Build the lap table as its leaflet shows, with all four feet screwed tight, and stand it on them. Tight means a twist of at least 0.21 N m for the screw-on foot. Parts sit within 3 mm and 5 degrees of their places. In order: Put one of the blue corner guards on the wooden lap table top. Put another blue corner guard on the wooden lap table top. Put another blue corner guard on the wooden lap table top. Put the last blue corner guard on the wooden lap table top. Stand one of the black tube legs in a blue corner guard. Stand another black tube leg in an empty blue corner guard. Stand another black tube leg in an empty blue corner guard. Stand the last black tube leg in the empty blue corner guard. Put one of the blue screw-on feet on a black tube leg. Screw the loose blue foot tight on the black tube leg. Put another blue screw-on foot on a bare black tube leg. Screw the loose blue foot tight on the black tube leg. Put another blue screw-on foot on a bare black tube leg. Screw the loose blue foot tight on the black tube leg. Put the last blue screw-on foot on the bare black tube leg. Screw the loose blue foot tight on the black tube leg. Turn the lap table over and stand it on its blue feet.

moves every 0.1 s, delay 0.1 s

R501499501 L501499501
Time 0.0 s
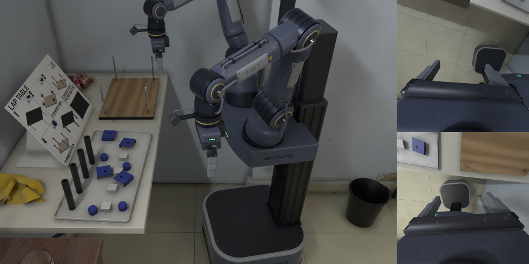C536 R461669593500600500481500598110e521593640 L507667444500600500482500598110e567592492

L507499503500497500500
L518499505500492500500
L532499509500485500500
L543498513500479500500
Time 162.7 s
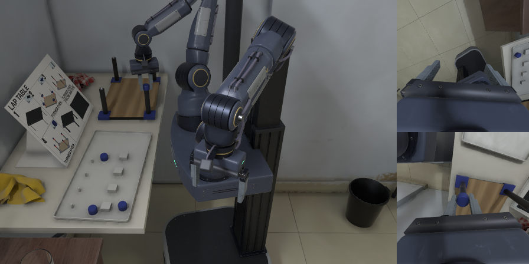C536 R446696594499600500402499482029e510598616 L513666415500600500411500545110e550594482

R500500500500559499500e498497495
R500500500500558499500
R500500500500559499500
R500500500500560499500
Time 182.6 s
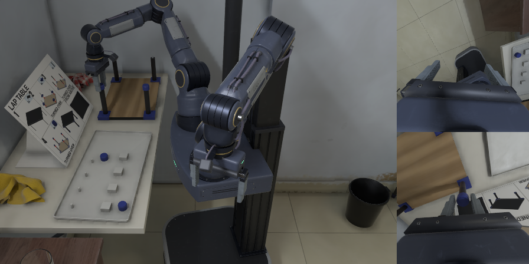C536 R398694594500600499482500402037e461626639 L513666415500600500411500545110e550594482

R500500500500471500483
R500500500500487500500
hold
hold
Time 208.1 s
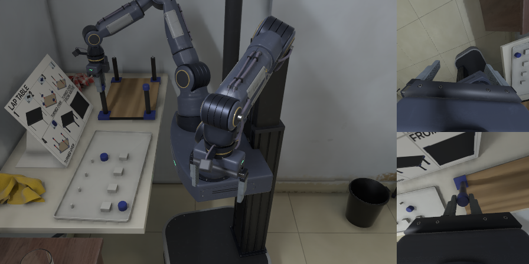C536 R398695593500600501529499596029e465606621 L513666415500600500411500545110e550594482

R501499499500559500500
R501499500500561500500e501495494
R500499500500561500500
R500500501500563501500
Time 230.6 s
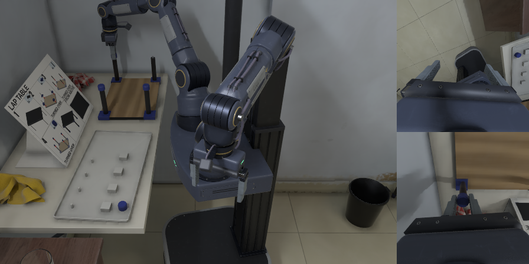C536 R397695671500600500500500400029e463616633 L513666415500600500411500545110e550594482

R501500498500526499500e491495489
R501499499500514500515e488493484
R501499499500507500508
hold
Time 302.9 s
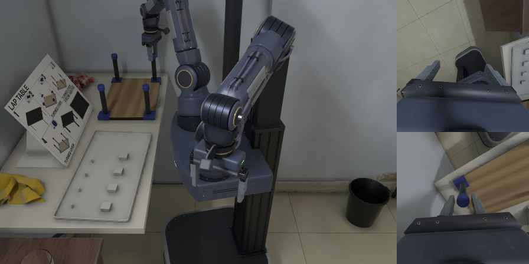C536 R445696671500600500461500408040e476597611 L513666415500600500411500545110e550594482

R490471484499485496500 L465504522493519504500
R483480472498473492505 L455505529492523506488
R478488465499465490500 L448506534492526507500
R476492463500462490503 L445506537492528508494
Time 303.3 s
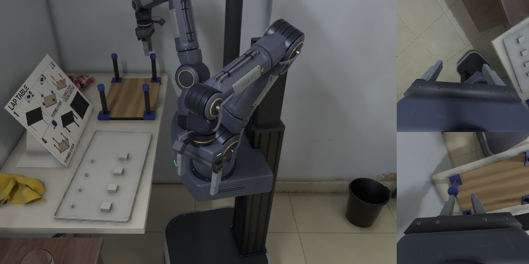C536 R440686663507600499486500401040e480595608 L498668425492599491426500568098e556597485

R476495463501462490500 L444506537493529510500
R476496464502462489500 L443506538494529511495
R476496464504462490500 L442506538495528511500
R476497465506463491500 L442506538496528511495
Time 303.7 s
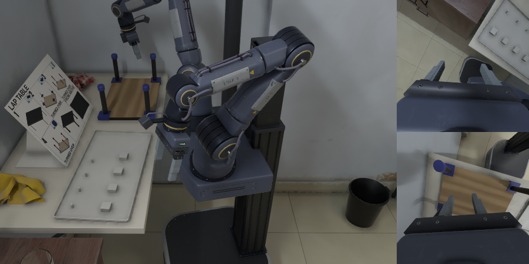C536 R429684649521597509540500408043e479594607 L475671442475596488459501591087e562600479

R476497465507463492500 L442506539498529512500
R475496464507462493503 L442505540499529513495
R474495465508463494500 L443506539500528513500
R472494464509462495500e493501497 L443506540500529513495
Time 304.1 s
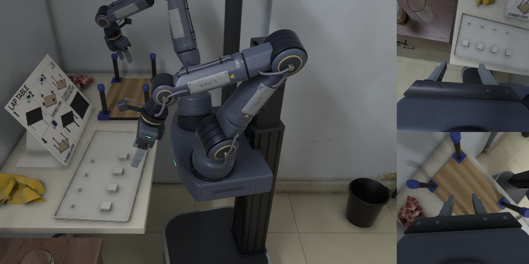C536 R418682635521593530582500442043e476594605 L452673459457590499498500600077e554597465

R471495466510463497500 L445506541502528512500
R470495465510462498500 L445505544503529512495
R470495465510463500500 L446505543504528512500
R470494465510462501503 L447506542505529512494
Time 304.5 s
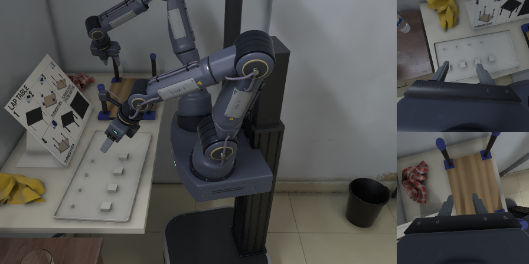C536 R405680621504587550600500492046e472594603 L431676477447582521538500593067e534593453

R470494464510462502500 L447506541506529511500
R470494463510463503500 L447505541507528511495
R471494464509464505500 L448504541508527510500
R473494465507466506500 L449503541509528509496e426531472
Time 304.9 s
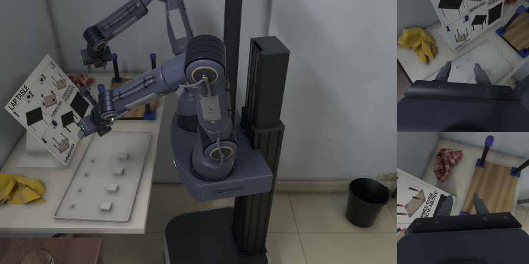C536 R391678606473578556589499545049e470594601 L410679496451572550571500570056e506593447

R479495472505473505500 L453502538510527508500e430538474
R486497480504481504500 L458502533510524507500
R493498489502490502500 L467502527508519505500
R499499496500496501500 L477501519505513503500
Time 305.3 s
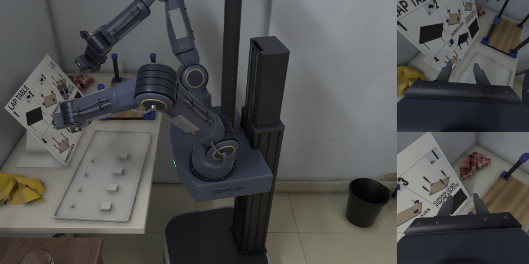C536 R382677596450572548569499573049e471594600 L392680512468560573592500540052e477607440

L489500510503506502500
R502499501 L497500502501502501503
L500500499
hold
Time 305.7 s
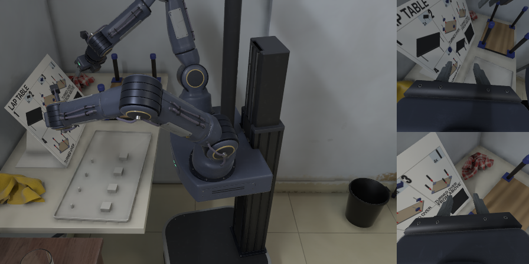C536 R382677596449572547567500574049e472594600 L388680515473557578595501532052e468613439

hold
L501499499500499500495
hold
L501499500500500500500
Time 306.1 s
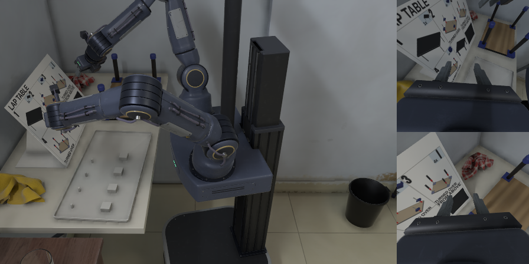C536 R382677596449572547567500574049e471594600 L388680515473557578594501533055e468613439

L501500500500500500505
hold
hold
B495496497
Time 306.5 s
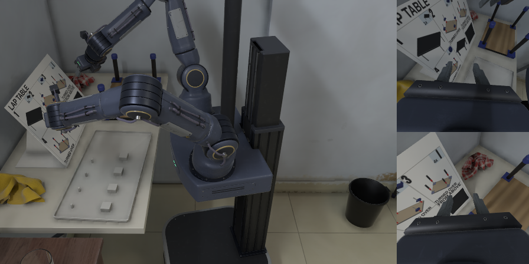C536 R382677596449572547568500574049e471594600 L388680515473557578594501533050e468613439

B485489491
B473480485
B463473479
B456468475
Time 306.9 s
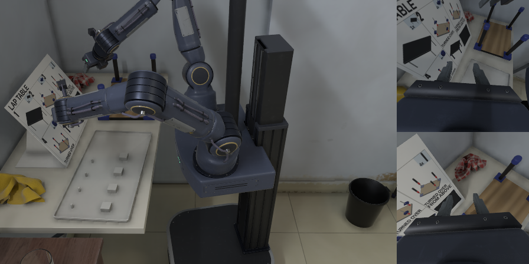C536 R390676606450572549570500572049e478594607 L393680526475557579595500530050e471613446

B449464471
B447462470
B446461469
B450464471
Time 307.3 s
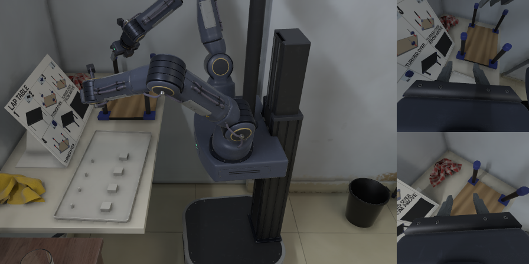C536 R415677636454572553575500566049e501594628 L411680555481557580598501522050e481613468

B455467474
B463473479
B472479484
B483488490
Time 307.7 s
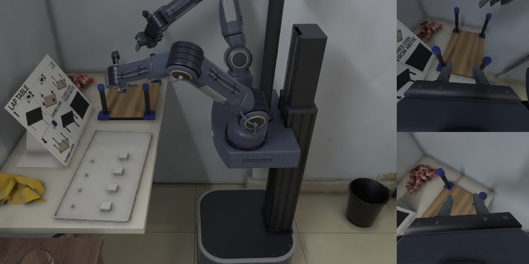C536 R436677659458572555580500560049e523594645 L427680579487557581599501515050e492613488

hold
hold
hold
hold
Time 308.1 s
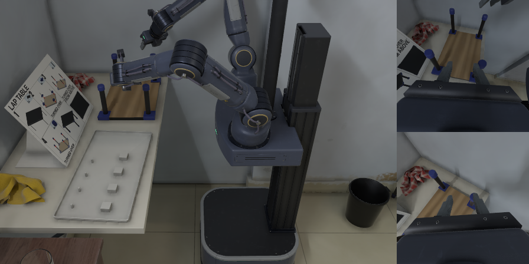C536 R440677661459572556580500560049e528594649 L430680581488557581599500514050e494614492

hold
hold
hold
R491505500 L493504500
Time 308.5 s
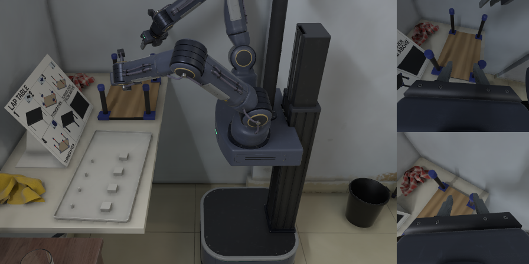C536 R440677662459572556580500560049e529594649 L430680582488557581599501514050e495613492

R480512501 L483510501
R466519501 L472517502
R458523502 L466521502
R454525501 L463523502500501500500
